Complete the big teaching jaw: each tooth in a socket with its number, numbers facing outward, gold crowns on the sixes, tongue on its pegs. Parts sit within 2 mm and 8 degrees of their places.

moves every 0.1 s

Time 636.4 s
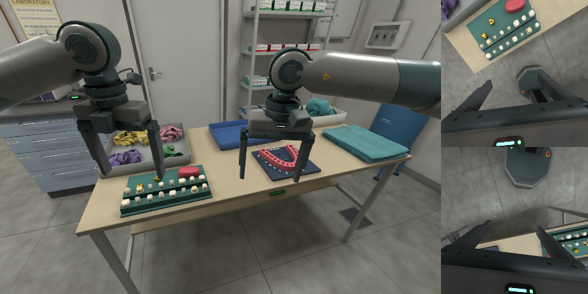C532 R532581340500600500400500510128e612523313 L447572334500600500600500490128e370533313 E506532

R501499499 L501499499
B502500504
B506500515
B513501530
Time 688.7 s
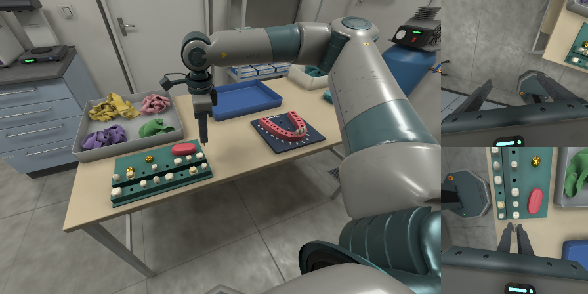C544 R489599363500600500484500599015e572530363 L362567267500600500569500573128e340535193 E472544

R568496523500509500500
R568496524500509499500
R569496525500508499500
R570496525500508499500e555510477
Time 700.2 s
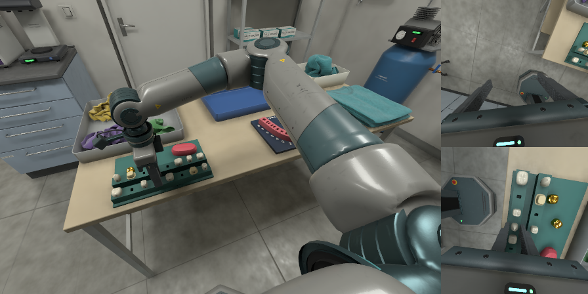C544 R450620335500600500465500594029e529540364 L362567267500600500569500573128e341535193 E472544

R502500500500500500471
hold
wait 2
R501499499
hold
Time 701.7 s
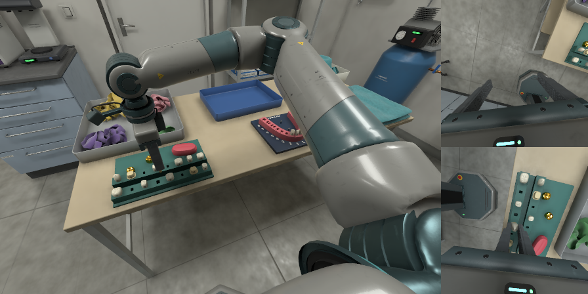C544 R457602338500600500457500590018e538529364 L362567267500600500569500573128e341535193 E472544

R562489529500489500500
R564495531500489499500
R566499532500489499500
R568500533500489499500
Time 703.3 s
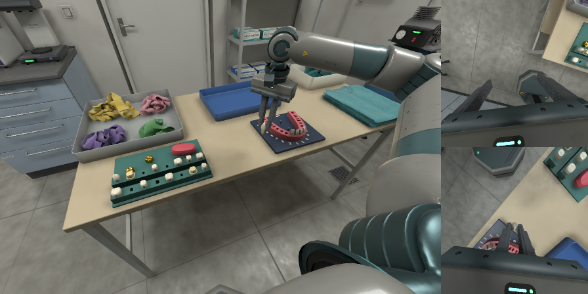C544 R543600381500600499418500557018e619543343 L362567267500600500569500573128e340535193 E472544

R565499531501489499500
R564498531501489499500
R564498530501489499500e519505482
R565499530501489499500e516503484
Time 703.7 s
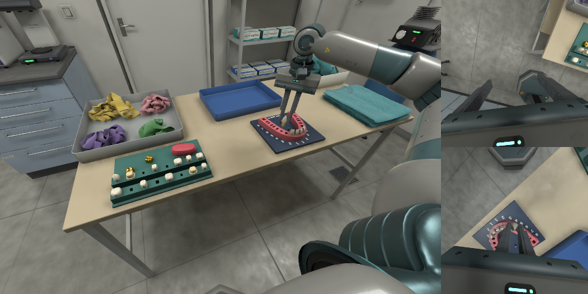C544 R562600390500600500412500547018e628546336 L362567267500600500569500573128e340535193 E472544

R563502529501489499500
R559506527501490500500
R547510521501491500500
R533514514501493499500
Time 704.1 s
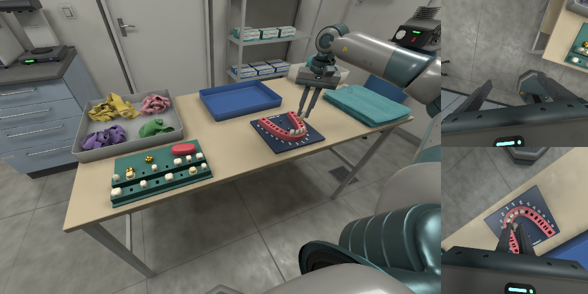C544 R584602401499600500406499535018e632548331 L362567267500600500569500573128e340535193 E472544

R518515507
R508514503
R503512501
R502511500
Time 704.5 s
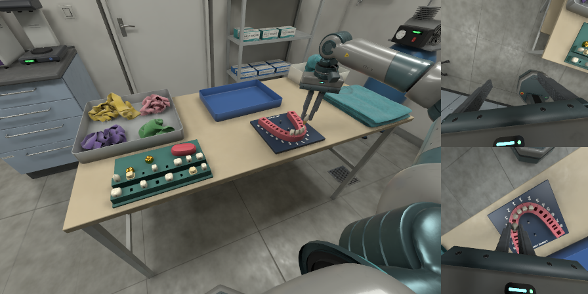C544 R589607403500600500405500531018e633550330 L362567267500600499569500573128e340535193 E472544

R502509499
R501507500
R501505499
R500503499
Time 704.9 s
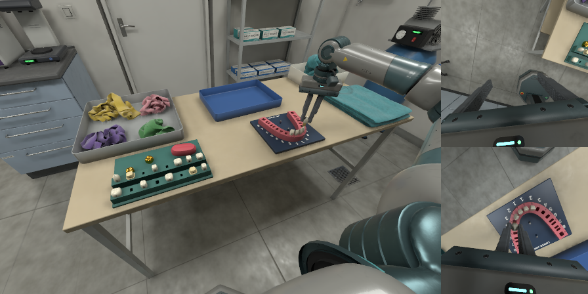C544 R589610403500600500405500531018e633550330 L362567267500600499569500573128e340535193 E472544

hold
R500500499
hold
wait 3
R499499498
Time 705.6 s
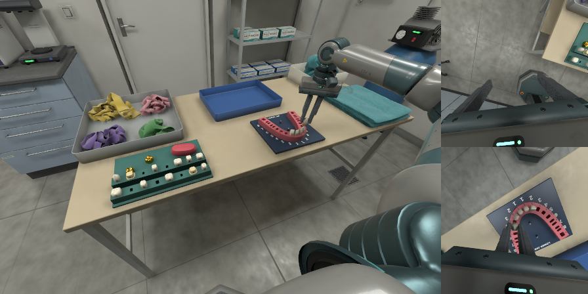C544 R590611403500600500405500531018e633550330 L362567267500600499569500573128e340535193 E472544

hold
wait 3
R500500498
R500501498
R500504498
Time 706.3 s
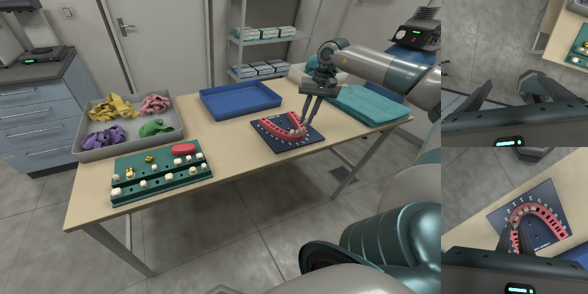C544 R589611403500600500405500531018e633550330 L362567267500600499569500573128e340535193 E472544

R501505499
R501506499
R501506500
R500506500
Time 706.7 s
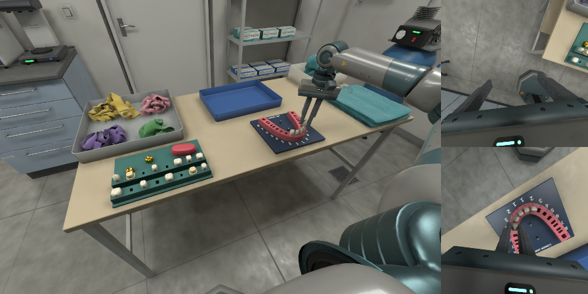C544 R589613403500600500405500531018e633551329 L362567267500600499569500573128e340535193 E472544

R500506499
R500506499
R501506499
R501506500
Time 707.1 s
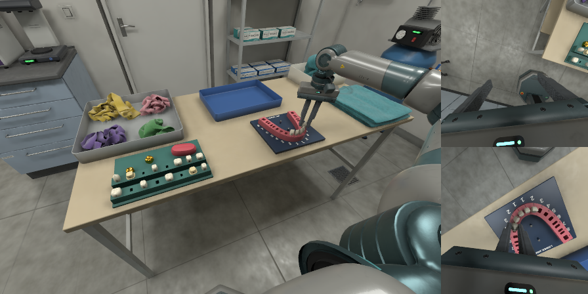C544 R589616403501600500405500531018e633551329 L362567267500600499569500573128e340535193 E472544

R501506500
R500506500
R500506500
R500506500
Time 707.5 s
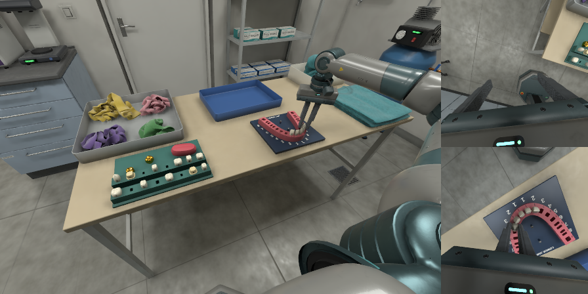C544 R590618403500600500405500531018e633552330 L362567267500600500569500573128e340535193 E472544

hold
hold
hold
R500500500
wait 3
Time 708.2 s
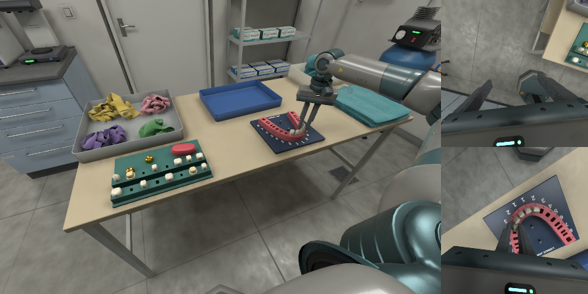C544 R590619403500600500405500531018e633552330 L362567267500600500569500573128e340535193 E472544

R500500500500500500515
R500500500500500500508
hold
hold
R500497498
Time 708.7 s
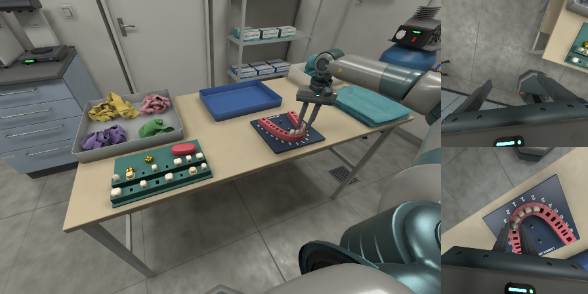C544 R590619403500600500405501531026e633552330 L362567267500600499569500573128e340535193 E472544

R500492498
R499485498
R496476497501501500500
R490469495501503500500
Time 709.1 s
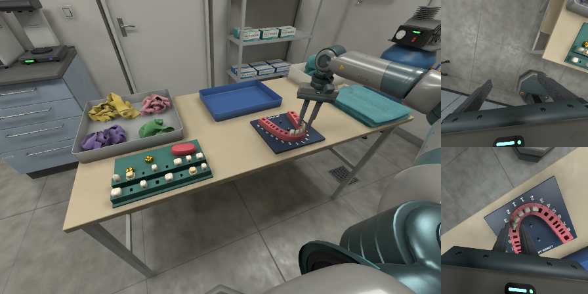C544 R589616403500600500405500531026e633551330 L362567267500600499569500573128e340535193 E472544

R475471489500505500500
R459477483500507500503
R445486478499508500500
R437491475500509500500
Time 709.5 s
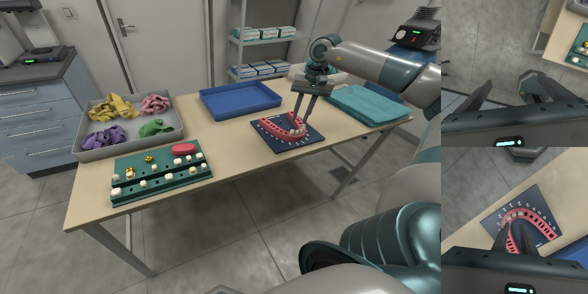C544 R580608400501600501407500537029e631550332 L362567267500600499569500573128e340535193 E472544

R433494473500510501500e479493521
R431495473500510501500e476491523
R429495473499510501500e470489527
R429496474499510501500
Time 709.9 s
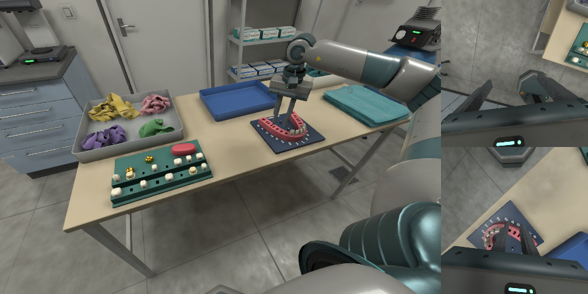C544 R555606390500600501412500548029e624547340 L362567267500600499569500573128e340535193 E472544

R430498473499510500500
R432500471500510501500
R433501471500509501500
R434502472500509501500e454492528
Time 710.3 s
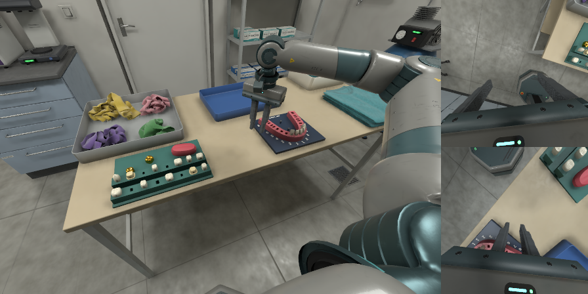C544 R532605382501600501419500558029e611545349 L362567267500600499569500573128e340535193 E472544

R434501473499510501500
R434500473500510501500
R433499472500510501500
R432499471500509501500
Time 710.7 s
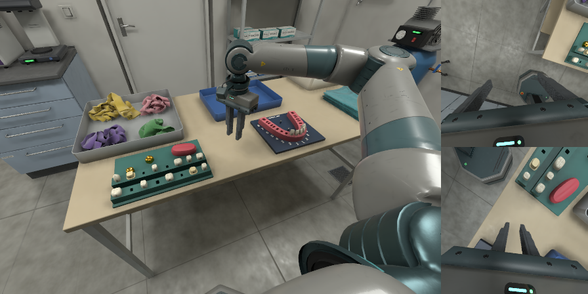C544 R510606373501600501426500567029e594542358 L362567267500600499569500573128e340535193 E472544

R432499470500510501500e434493521
R431499470500510501500e431492518
R432498472500510501500e431491514
R432497474500509501500e430491510
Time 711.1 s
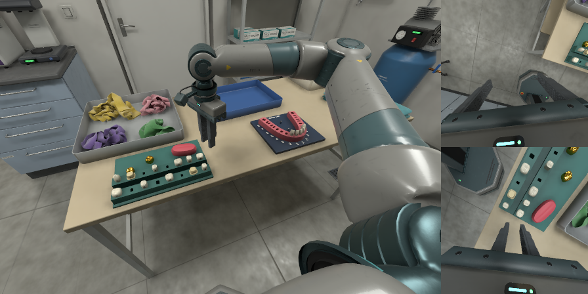C544 R490606365501600501433500574029e572539365 L362568267500600499569500573128e340535193 E472544

R432497474500509501500
R431498473500510501500
R431499473500510501500
R432500474500510501500
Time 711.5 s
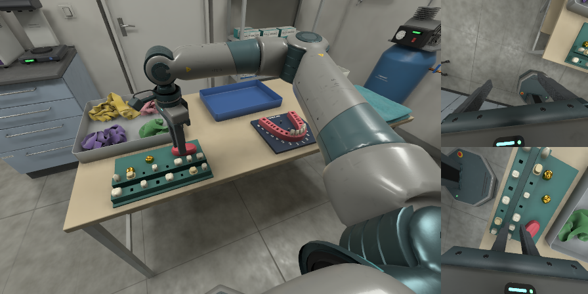C544 R464605355501600500443500582029e548537366 L362568267500600499569500573128e340535193 E472544

R433500475500510501500
R433500474500510501500
R433501473500509501500e431498483
R433503473500509501500
